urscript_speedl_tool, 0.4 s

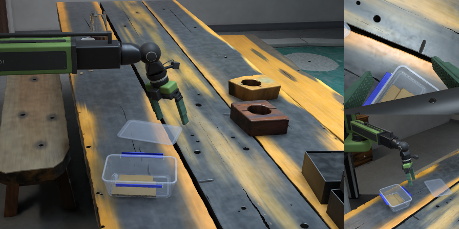R 27 742 1538, 32 95 8, 73 -19 -65, 110. Camera 969, 2 43 90, 100 -4 0

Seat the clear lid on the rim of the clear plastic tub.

speedl(in_tool([0.194, -0.211, -0.014, 0.01, 0.36, 0.17]), a=5)
rq_move(0)
